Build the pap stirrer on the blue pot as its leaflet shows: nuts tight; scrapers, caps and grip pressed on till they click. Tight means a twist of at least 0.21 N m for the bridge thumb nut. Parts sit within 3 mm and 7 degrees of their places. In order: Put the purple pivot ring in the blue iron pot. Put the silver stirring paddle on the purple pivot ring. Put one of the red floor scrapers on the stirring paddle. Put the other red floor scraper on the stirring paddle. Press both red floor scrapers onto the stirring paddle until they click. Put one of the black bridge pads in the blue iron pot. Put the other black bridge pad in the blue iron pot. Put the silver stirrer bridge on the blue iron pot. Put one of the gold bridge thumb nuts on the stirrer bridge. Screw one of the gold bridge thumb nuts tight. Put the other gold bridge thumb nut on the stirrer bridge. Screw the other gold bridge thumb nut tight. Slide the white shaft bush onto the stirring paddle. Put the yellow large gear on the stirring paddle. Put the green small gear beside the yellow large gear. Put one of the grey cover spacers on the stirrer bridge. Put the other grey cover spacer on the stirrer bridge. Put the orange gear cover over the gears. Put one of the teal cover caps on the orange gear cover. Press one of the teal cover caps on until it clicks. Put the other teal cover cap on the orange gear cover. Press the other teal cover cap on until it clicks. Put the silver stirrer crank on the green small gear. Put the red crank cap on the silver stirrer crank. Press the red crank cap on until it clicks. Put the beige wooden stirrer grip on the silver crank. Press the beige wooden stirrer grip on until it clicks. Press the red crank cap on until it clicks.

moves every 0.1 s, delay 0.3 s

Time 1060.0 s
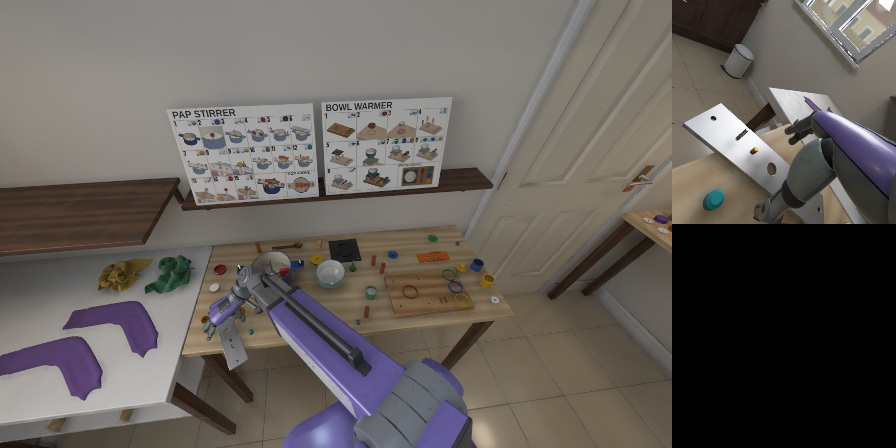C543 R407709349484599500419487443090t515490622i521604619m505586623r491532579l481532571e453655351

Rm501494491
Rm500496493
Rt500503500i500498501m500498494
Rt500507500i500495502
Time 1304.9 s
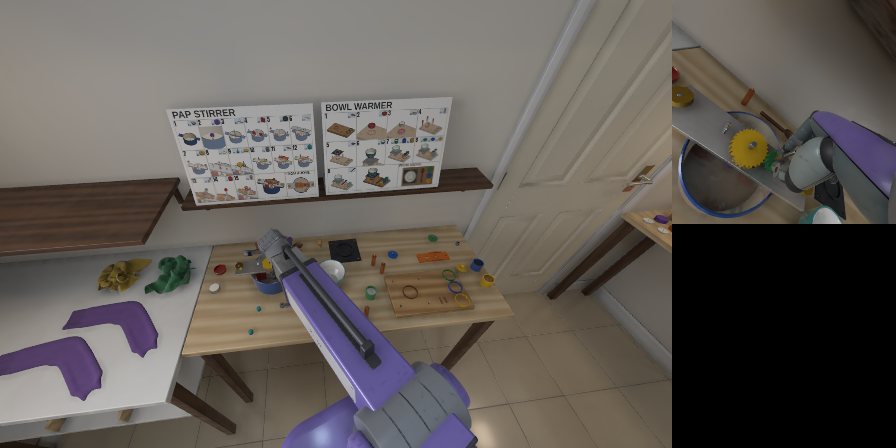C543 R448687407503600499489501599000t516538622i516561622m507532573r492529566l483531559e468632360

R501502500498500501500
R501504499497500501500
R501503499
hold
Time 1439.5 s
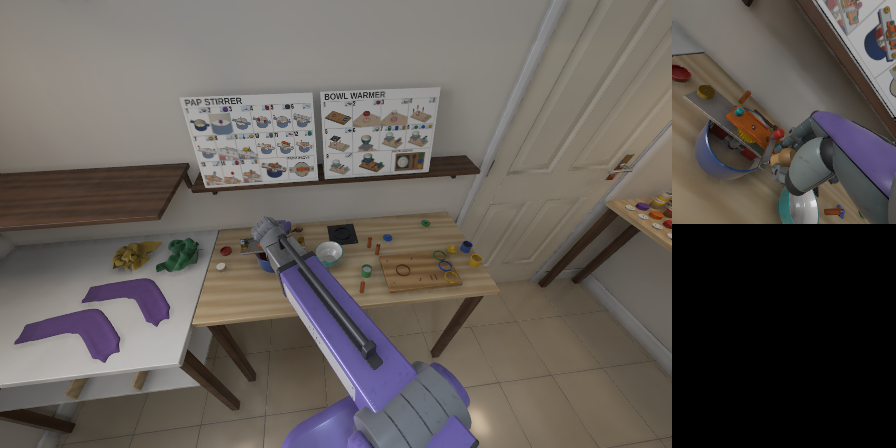C543 R448675413511599510490491599010t515536621i523563622m506559623r492529564l483531557e464626360

hold
R500500500501500500500
R499503500502500499500
R499505500502500499500
R500506500
R501505500
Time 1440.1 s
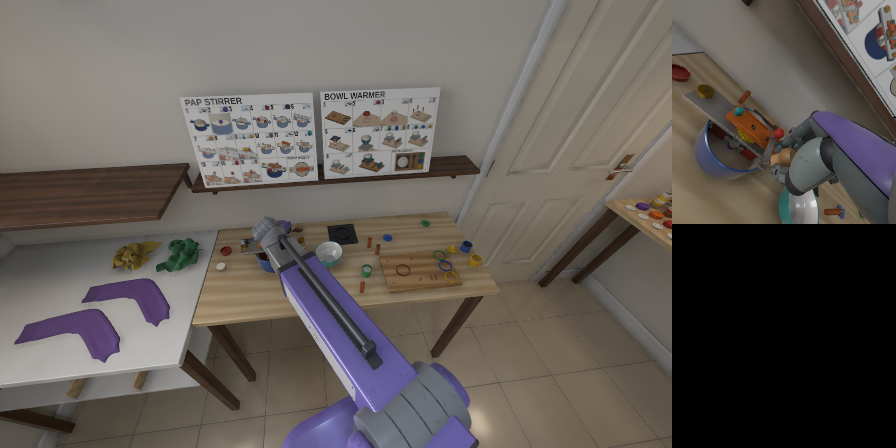C543 R449676413511599511490490599010t515536621i523563622m506559623r492529564l483531557e464626360

R501505501
R501505501
R501504501
R501503500
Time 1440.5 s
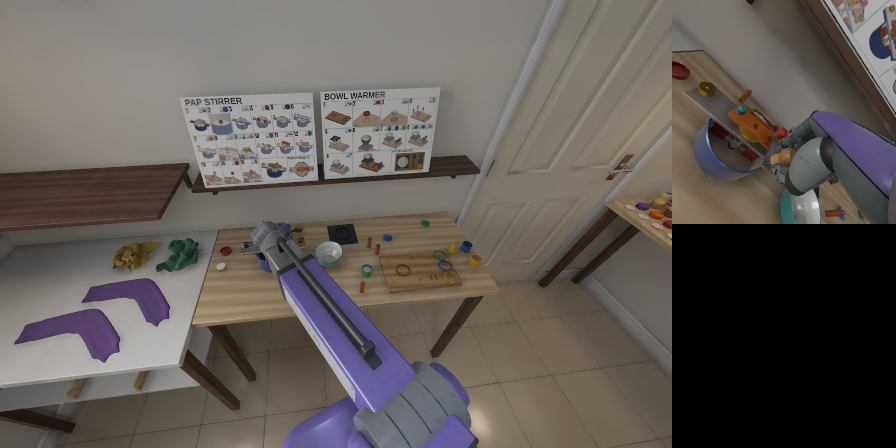C543 R448678413512599512489489599010t515536621i523563622m506559623r492529564l483531557e463629359

hold
hold
hold
R499502501
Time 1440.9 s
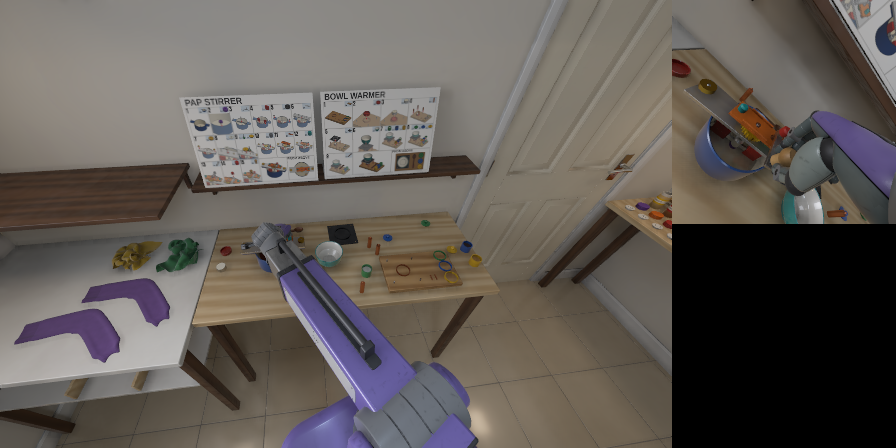C543 R448680413512599512489489599010t515536621i523563622m506559623r492529564l483531557e463631360

R498505501
R498504501
R500501500
R501500500499500500500
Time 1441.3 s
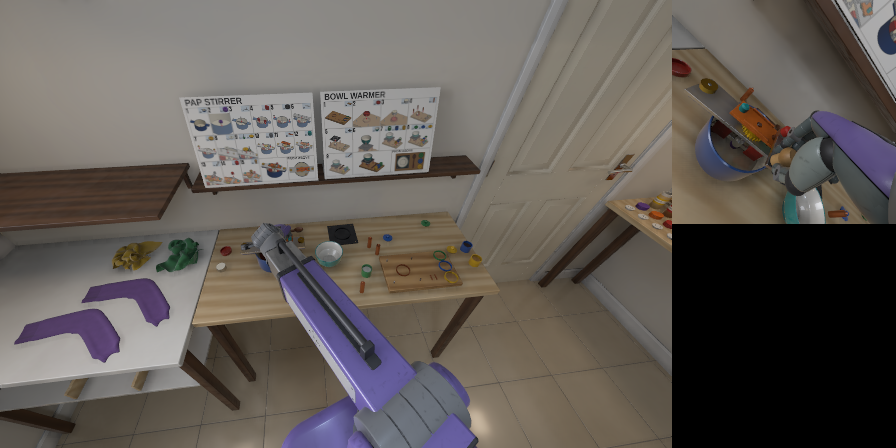C543 R447681414512599512489489599010t515536621i523563622m506559623r492529564l483531557e463631360

Rt499508498i499495499m500495498l501500500
hold
Rt500506498i500496499m500496498
Rt500502499i500499500m500499500l500500501
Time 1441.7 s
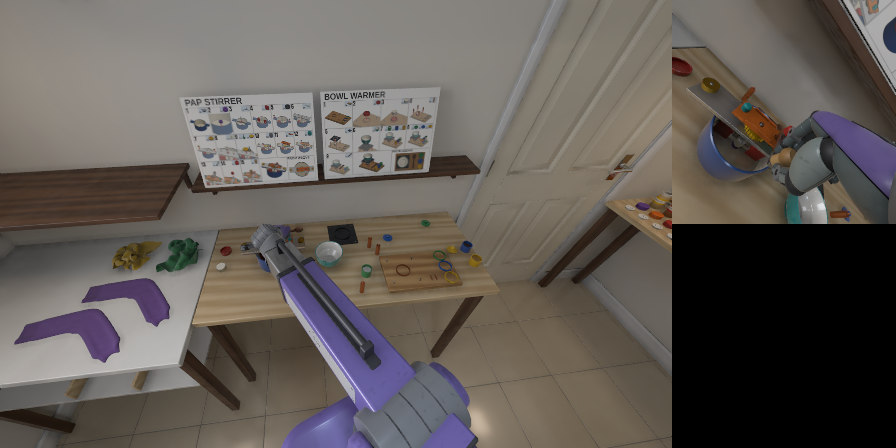C543 R447682414512599512489490599010t515536621i523563622m506559623r492529564l483531557e462632361

Rt501500499i500501500m500501500r500500501
Ri500502500r500500501
Rt501500500m500501500r500500499
Rt500499500i500502500m500501500r500500499
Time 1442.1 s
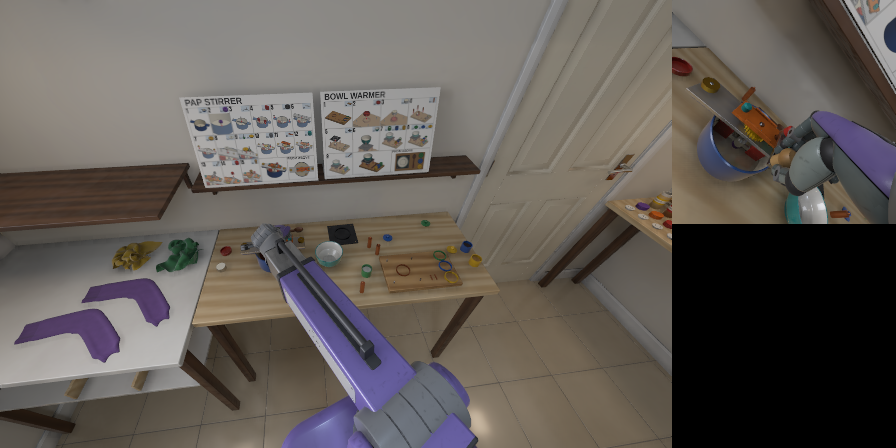C543 R447682414512599512489490599011t514535622i523562623m506559623r492528564l483531557e462632361

Rt500497500i500503500m500503500
Rt500492500i500507500m500508500r500500503l500500503
Rt500490500i500509500m500510500l500500504
Rm500508500r499502509l500501509
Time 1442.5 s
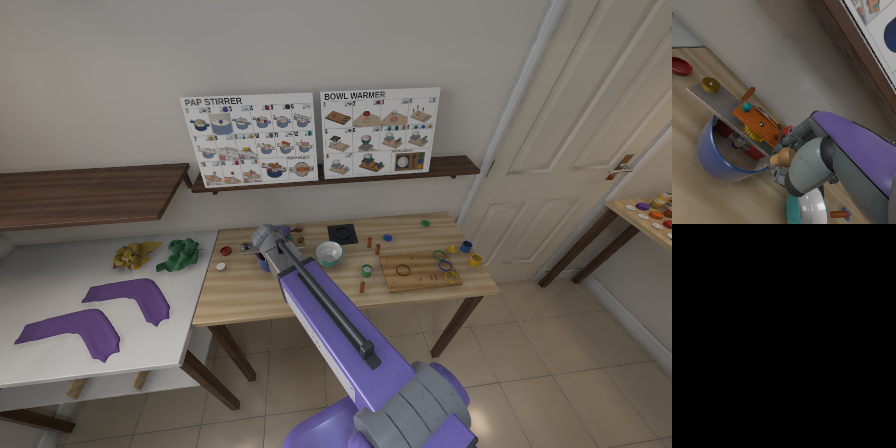C543 R447682414512599512489490599014t515534622i523565623m506561623r492528565l482531558e462632361

Rl500500505
Ri500500501r499501504l501500506
R501498499i500498500r500501503l500500505
R501490500r500501503
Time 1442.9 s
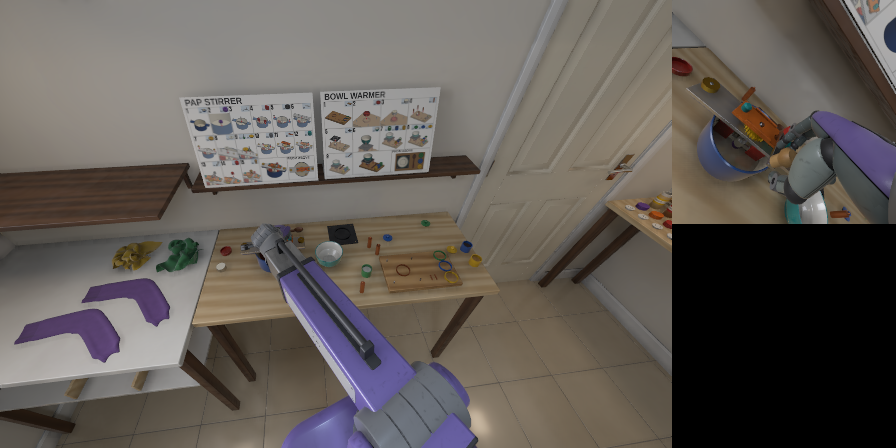C543 R447682414512599512489490599033t515524622i523574623m506571623r492529571l482531564e462632361

R501481500r500501503
R501475500l500501502
R501474501
R501481508496500502500l500501501
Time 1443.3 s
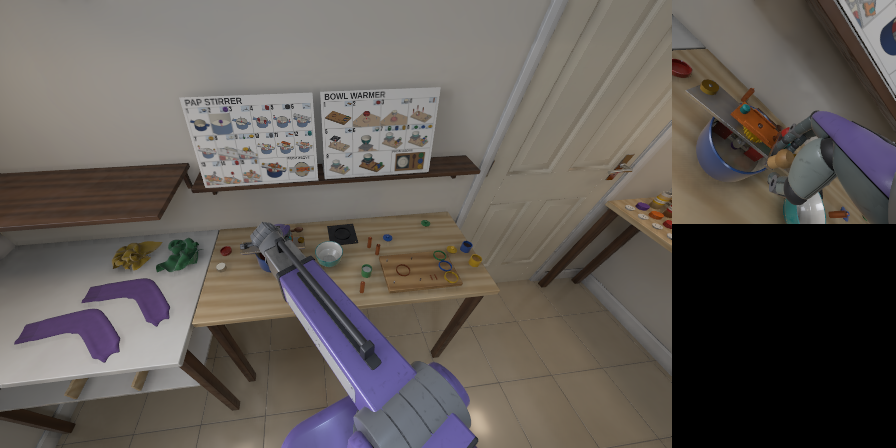C543 R447680414512599512489490599034t515523622i523572623m506572623r492531577l482531569e462631361

R501490515493500505500
R501496517492500505500
R500498513494500504500
R501499507497500502500
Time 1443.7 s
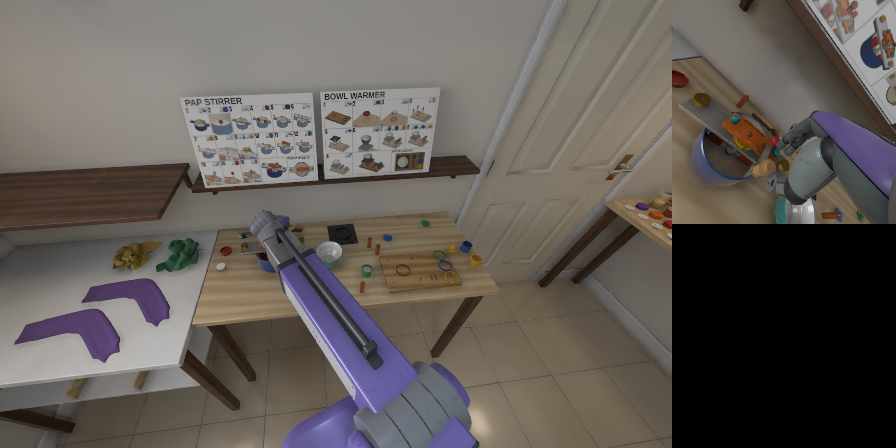C543 R447671416510599508490493599034t515523622i523572623m506572623r492531578l482532570e463623363

hold
hold
hold
R500502499
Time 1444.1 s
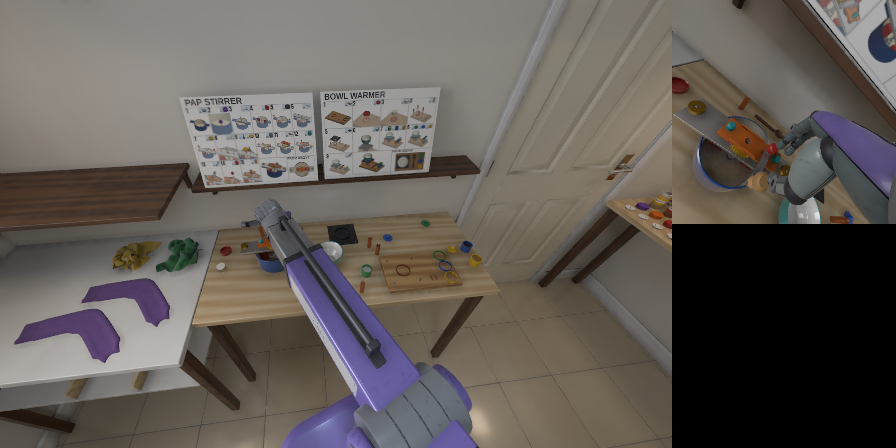C543 R447671420506600501490500599034t515523622i523572623m506572623r492531578l482532570e464620371

R499505499
R499505500
R500503500
R501502499
R501502499
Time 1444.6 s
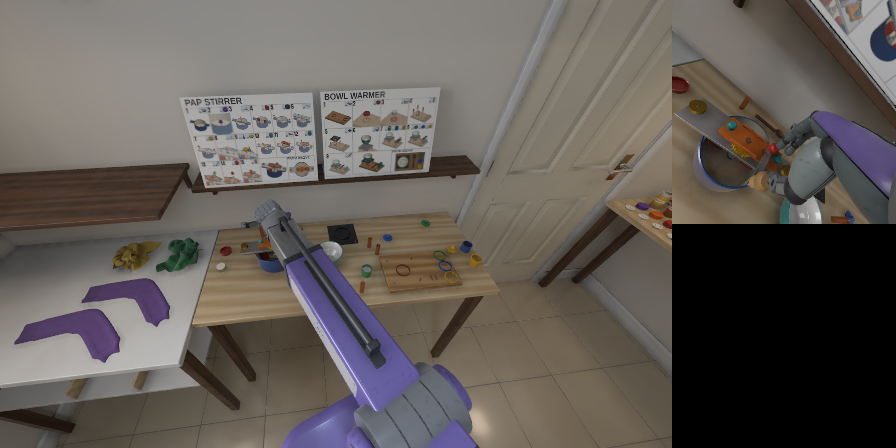C543 R446672420506600501490500599034t515523622i523572623m506572623r492531578l482532570e463621371

R501502499
R501502500
R501501500
hold
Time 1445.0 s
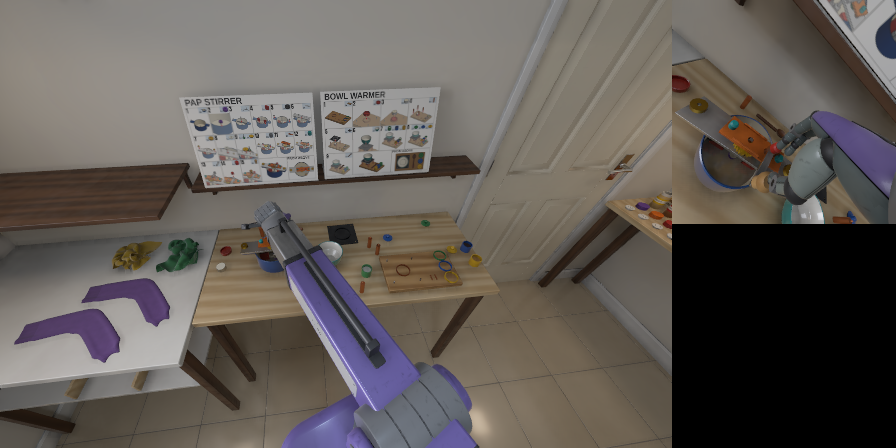C543 R446673420506600501490500599034t515523622i523572623m506572623r492531578l482532570e463622371

hold
R501501500t501500501
hold
R501501500
Rt501501500
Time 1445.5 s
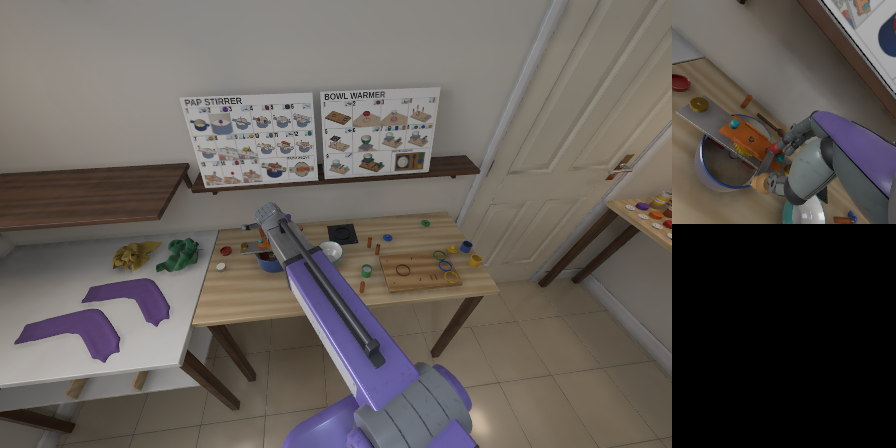C543 R446674420506600501490500599034t514523622i523572623m506572623r492531578l482532570e463623371

hold
Rt501502500
R501500500
R501497500500500500500
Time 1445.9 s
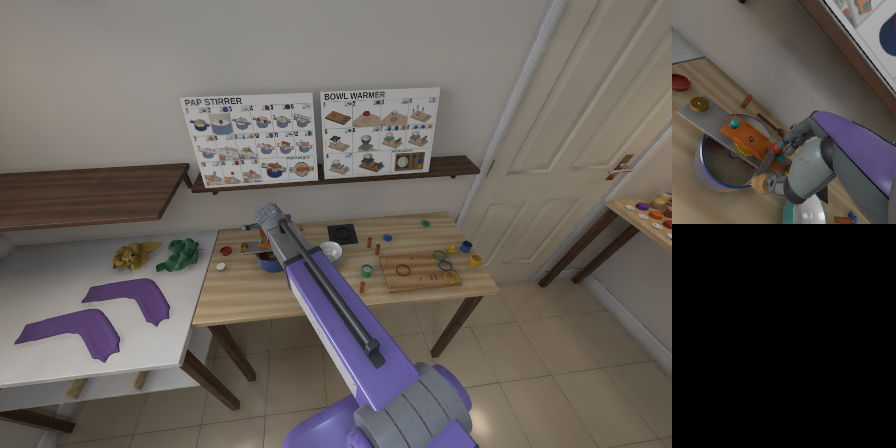C543 R446674420506600501490500599035t515522622i523572623m506572623r492531578l482532570e463623372

R501493500
R502491499t500502499
R503491498t500500499
R503494498
hold
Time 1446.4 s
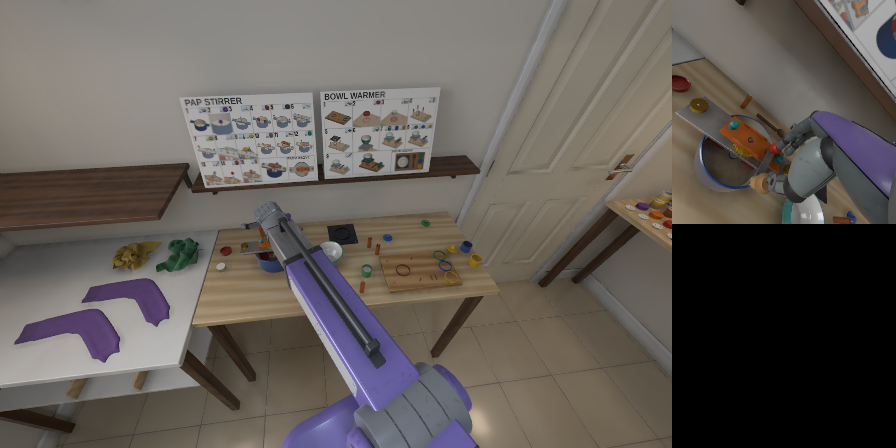C543 R446673420506600501490500599033t516524622i523572623m506572623r492531578l482532570e463622371

hold
hold
R499499509
R498499519
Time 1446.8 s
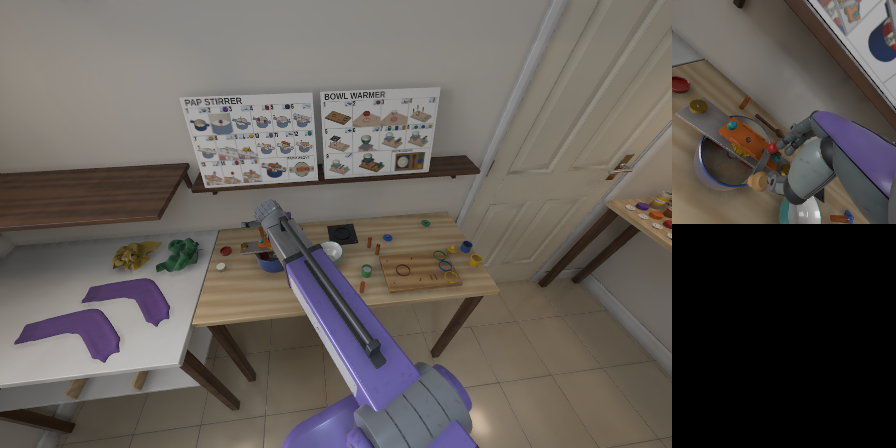C543 R447671420506600501490500599033t515524621i523572623m506572623r492531578l482532570e464620371

R497499527
R497499528
R497500526
R497503522
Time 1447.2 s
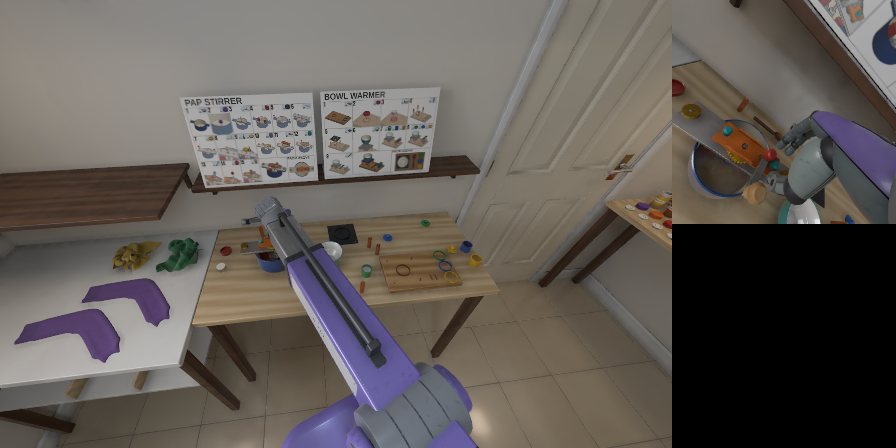C543 R446671425506600500490500599033t515524621i523572623m506572623r492531578l482532570e463620375

R499509512
R501513504
R501511499
R501506499
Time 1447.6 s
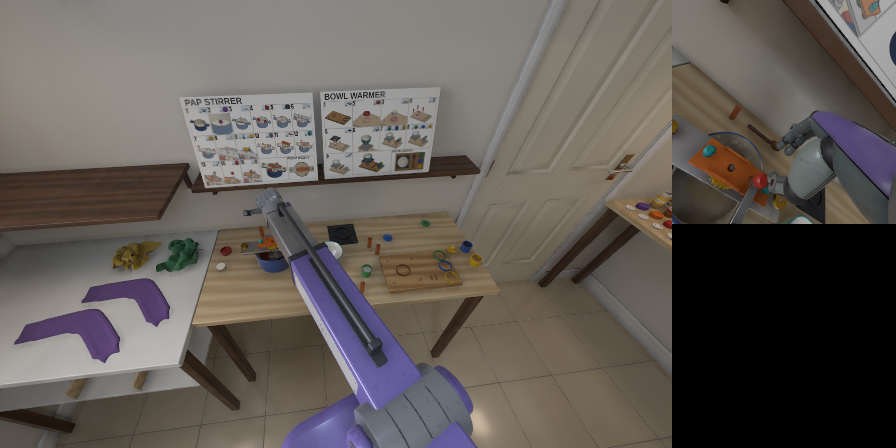C543 R444672435506600500490500599033t515524621i523572623m506572623r492531578l482532570e460621385

R501503499
R501504499t499499501
R501505499
R501506500t499496502
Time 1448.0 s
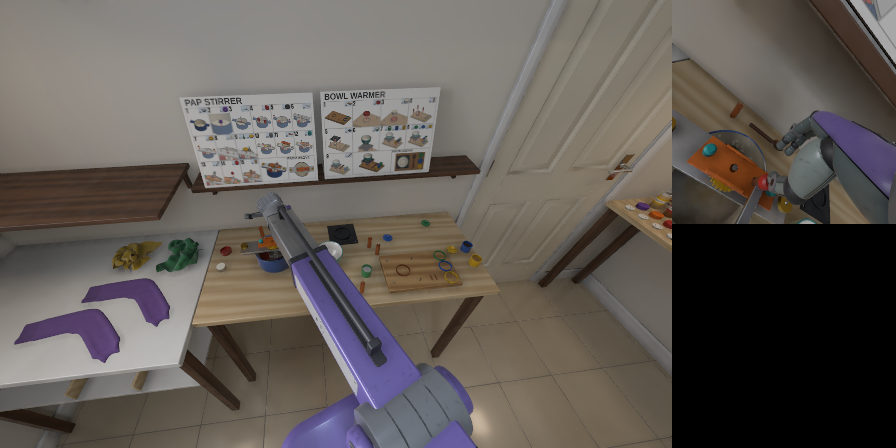C543 R444676435506600501490500599033t516524621i523572623m506572623r492531578l482532570e460625386

R502506500t499494502
R502505499t499491503
R502499499t499490503
R501491500t499488503
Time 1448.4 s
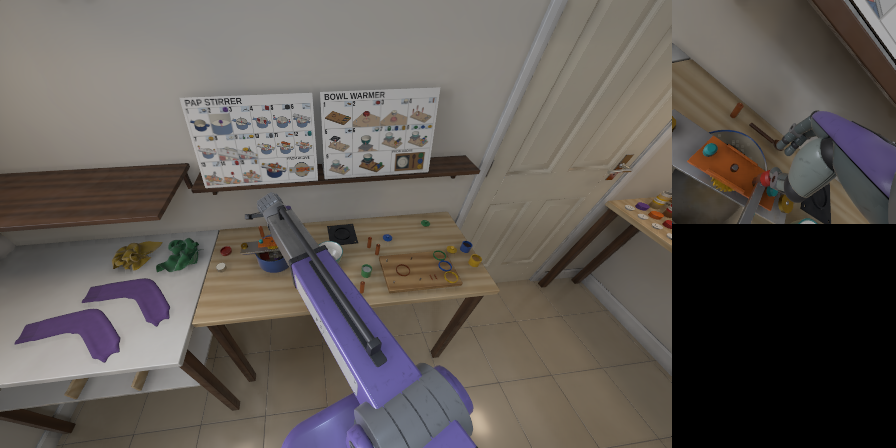C543 R444677436505600500490500599028t515529620i523572623m506572623r492531578l482532570e460625387

R501479500t499490502
R501469499t500499500
R502476499t500503499
Rt501505499
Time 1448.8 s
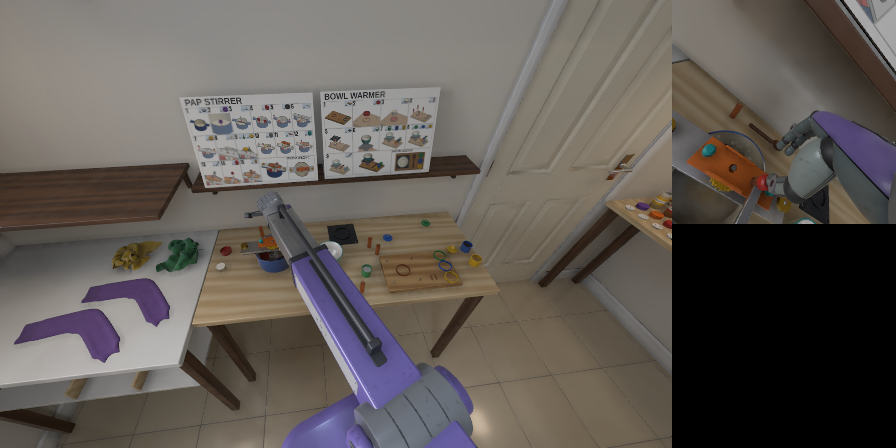C543 R444674436506600500490500599037t515520623i523572623m506572623r492531578l482532570e460624386

hold
hold
R507501489500502501500
R514502478500504501500
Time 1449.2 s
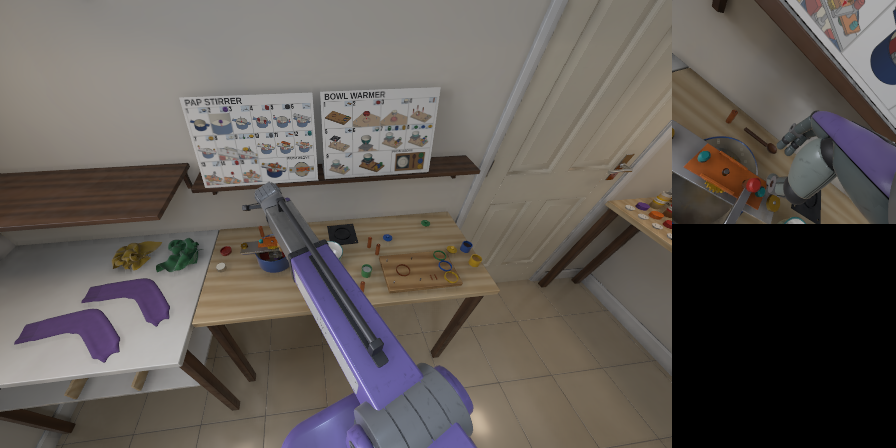C543 R444667435506600501490500599035t515522622i523572623m506572623r492531578l482532570e460617386

R522504466500505502500
R526507460500506502500
R526518460500507502500
R523530464500507501500
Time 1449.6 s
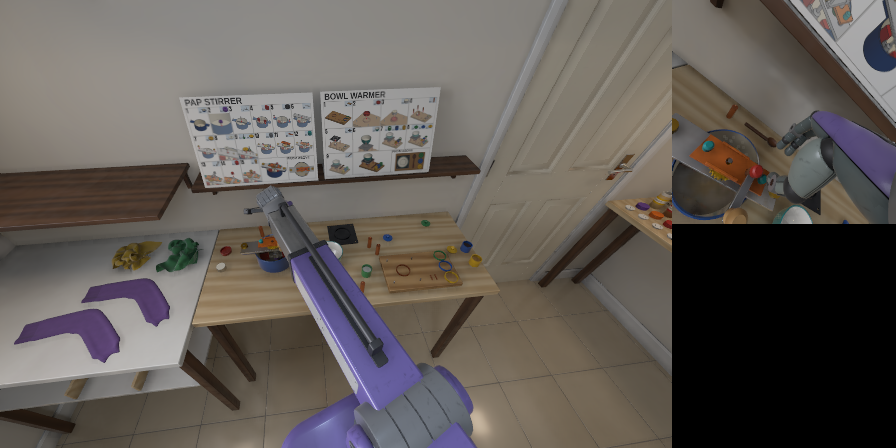C543 R448668430504600501493500600034t515523622i523572623m506572623r492531578l482532570e463618382

R521538468499506501500
R519542471499505501500
R518542473500504501500
R516541475500504501500
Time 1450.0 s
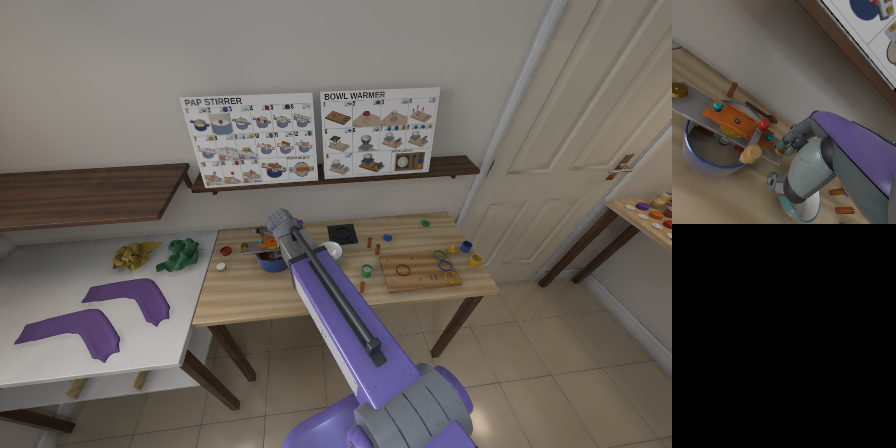C543 R458678414502600501503499600034t515523622i523572623m506572623r492531578l482532570e471624366

R512537482
R507533491499502500500
R503529497
R501527499
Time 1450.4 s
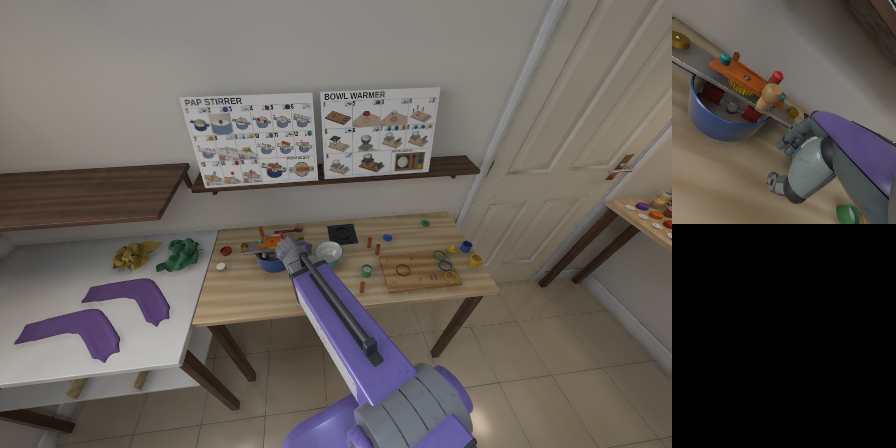C543 R464696403500600501509499600034t515523622i523572623m506572623r492531578l482532570e478638354

R501523500
R501520500
R501512500
R500504500
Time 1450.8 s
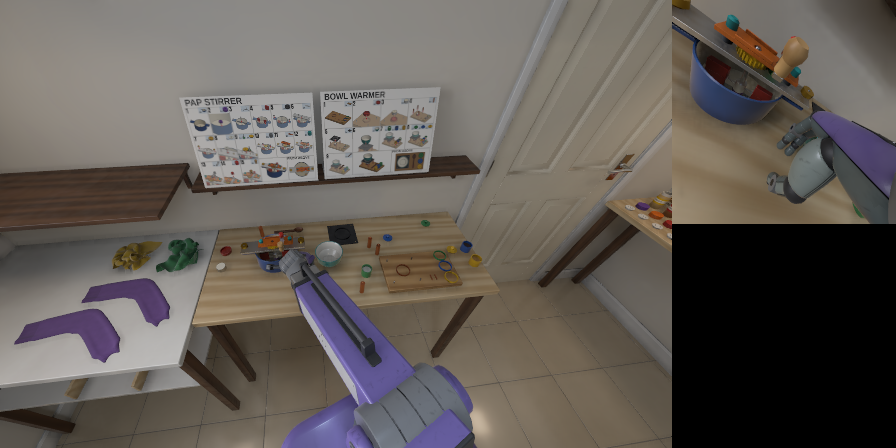C543 R465708401500600500510500599034t515523622i523572623m506572623r492531578l482532570e478649353

hold
hold
R503488501500503500500t500498500i500502501m500503500
R504476504500506500500t500494500i500506501m500506500
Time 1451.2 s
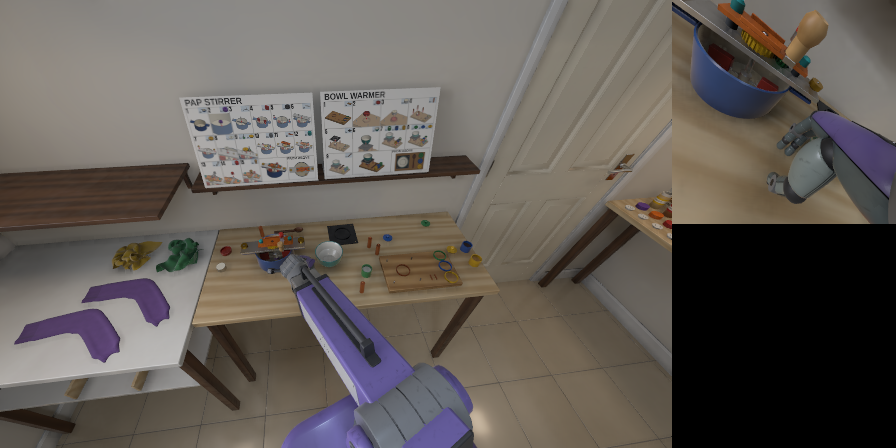C543 R465712402500600500510500599034t515523622i523572623m506572623r492531578l482532570e478654353

R506465506500509500500t500491500i500509500m500509500
R508459508500511500500t500489500i500510500m500510500
R511456509500512500500t500489500i500511500m500511500
R514456510500511500500t500490500i500509500m500510500
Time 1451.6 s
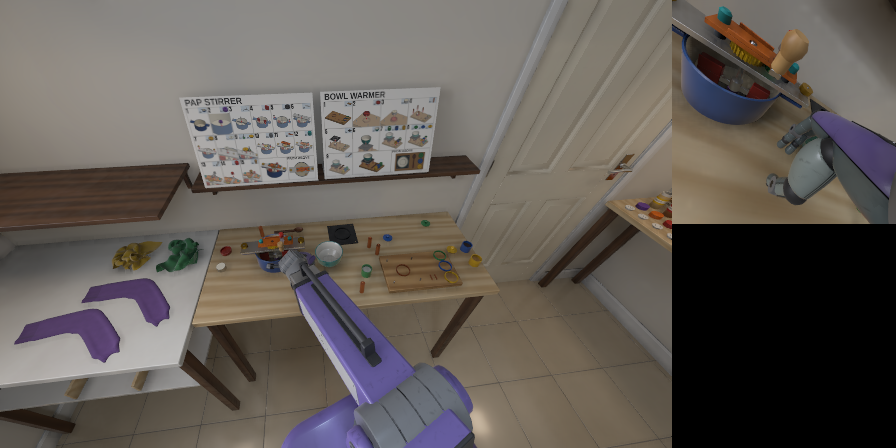C543 R466706403500600500516500599041t515520622i523576623m506576623r492531578l482532570e478650354

R518457511500509500500
R521458512500508500500
R523459512500508499500
R523461511500507499500
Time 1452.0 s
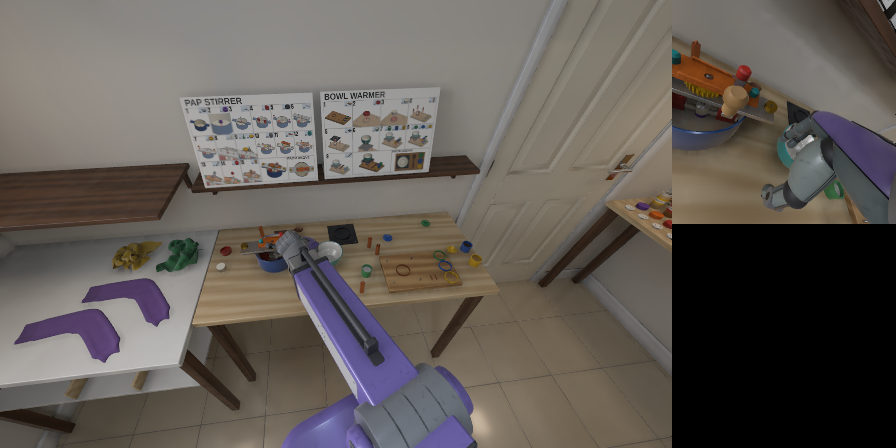C543 R471688406500600500531500595067t515507622i523588623m506589623r492531578l482532570e478636357

R522461511500507500500
R521463510501507500500
R517470508501505500500
R513478506500504499500
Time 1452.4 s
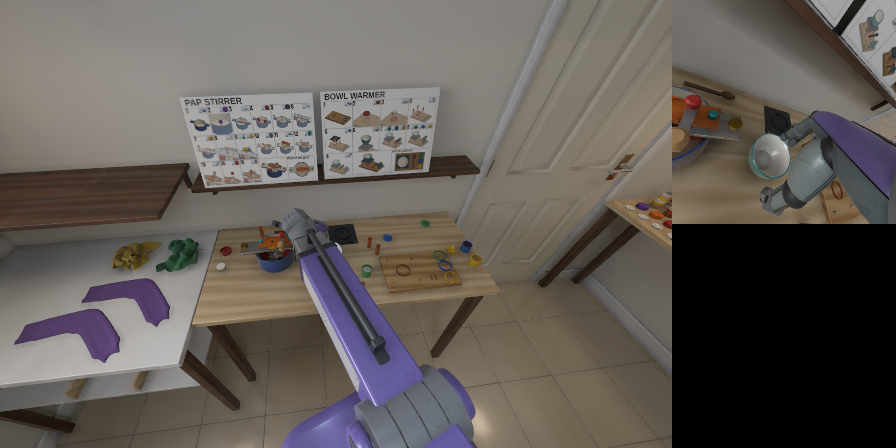C543 R480671411500600500541500591070t515505622i523589623m506590623r492531578l482532570e482622362

R507489503
R503496501
hold
hold
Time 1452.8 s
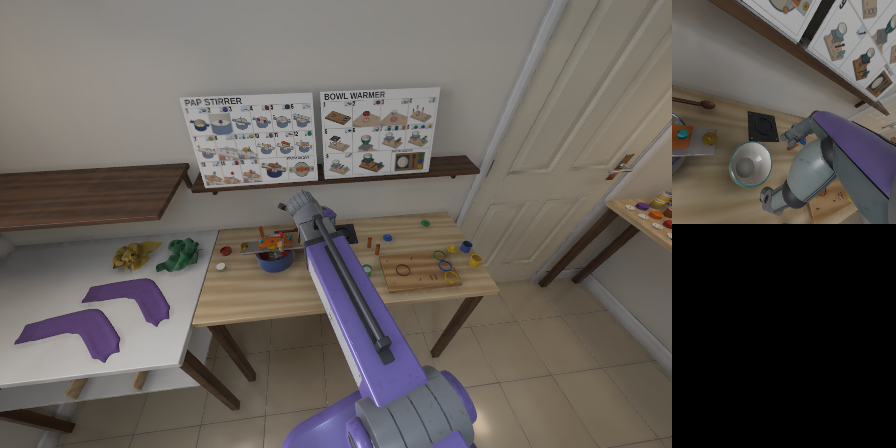C543 R486660415500600500548500588070t515505622i523589623m506590623r492531578l482532570e486612365

hold
hold
hold
hold
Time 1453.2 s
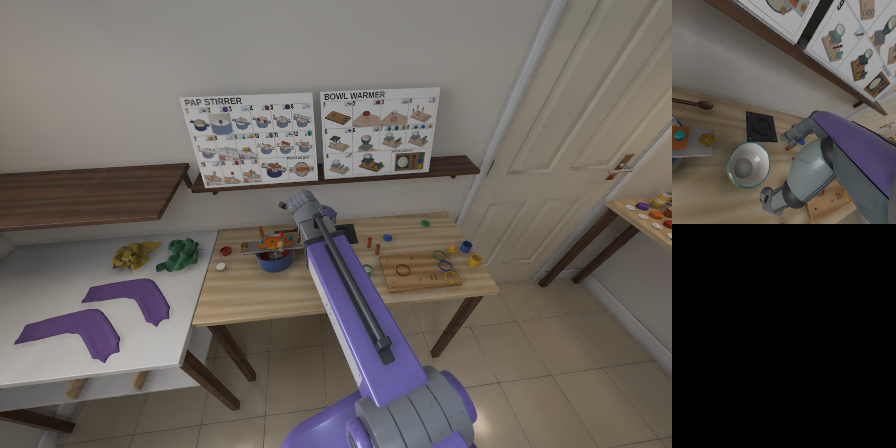C543 R486659415500600500548500588070t515505622i523589623m506590623r492531578l482532570e486611366

hold
hold
hold
hold
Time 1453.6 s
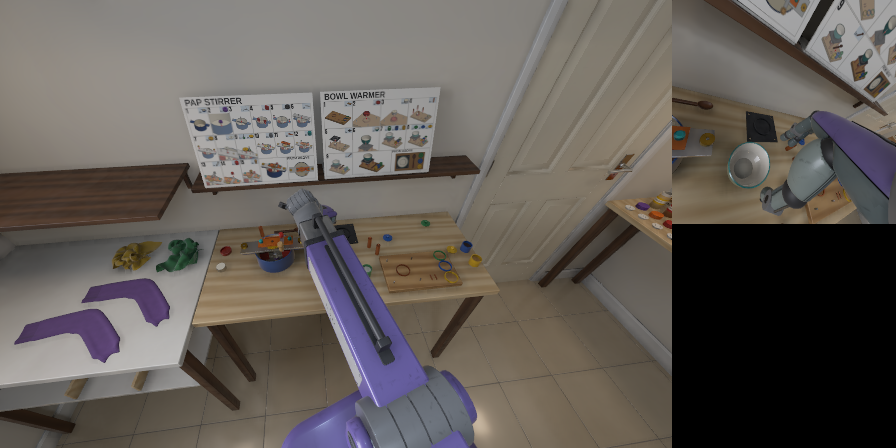C543 R486659415500600500548500588070t515505622i523589623m506590623r492531578l482532570e486611366

done
